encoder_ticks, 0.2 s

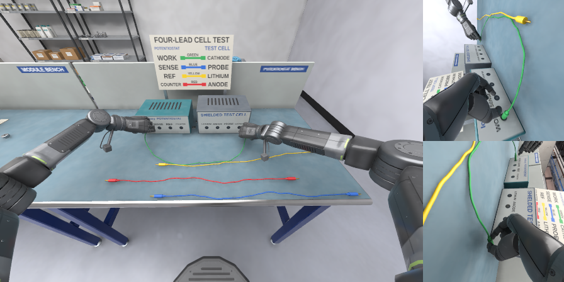R joints 87 41 -104 81 57 -20 -23, 668 -185 31, 67 -21 -71, 30 95 0, 2, tips 15 36 123, 16 59 124, 7 45 63, -10 43 56, -22 42 52. L joints 71 51 -66 66 114 -46 -109, 663 317 74, 71 1 -70, -1 100 0, 16, tips 15 -25 124, 15 -68 125, 7 -44 74, -10 -40 66, -22 -39 60. Torso joints 279. Base. Head 0 40. Camera 104 0 523, 73 0 -68, 0 -100 0
3041,2510,867,2971,2700,1823,1790,2,15,36,123,16,59,124,7,45,63,-10,43,56,-22,42,52,2852,2625,1294,2798,3348,1519,804,16,15,-25,124,15,-68,125,7,-44,74,-10,-40,66,-22,-39,60,279,0,0,2048,2047,2503

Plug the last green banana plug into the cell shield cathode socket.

3101,2497,785,2961,2848,1880,1676,0,16,40,121,17,54,122,7,45,63,-10,43,57,-22,42,52,2853,2626,1294,2798,3347,1519,805,16,15,-25,124,15,-68,125,6,-44,75,-10,-40,66,-21,-39,60,278,0,0,2048,2047,2503
